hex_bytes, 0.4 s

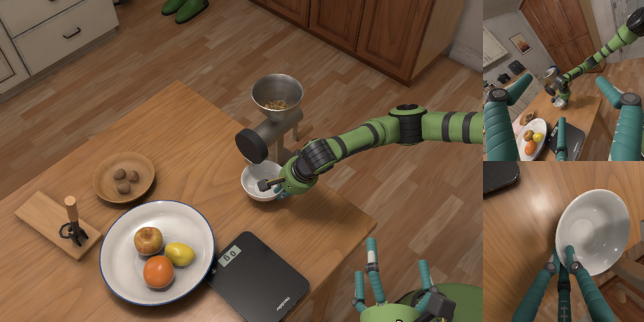R 54 1049 683, -33 92 20, -75 -39 54, 10. L 187 684 322, 9 7 99, 100 3 -9, 102. Camera 1100, -4 80 60, 100 5 0

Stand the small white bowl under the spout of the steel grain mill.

83D8B19567FE7E3844FFF800800800800800800000
